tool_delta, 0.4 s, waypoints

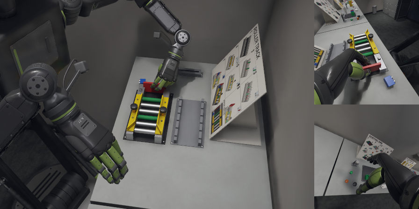R -119 618 460, 0 100 0, 88 0 -47, 96, tips 15 -12 123, 21 106 124, 4 106 125, -13 107 122, -28 104 102. L 1 938 1083, -46 89 2, 6 1 100, 4, tips 15 -37 124, 24 -55 126, 6 -56 125, -10 -43 57, -22 -42 52. Base. Camera 991, 1 70 72, 100 -1 0

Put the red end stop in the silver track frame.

R500500500500500500500 L502500496500500500502t500502500i500498500m500498500r500500500l500500500 B500500500
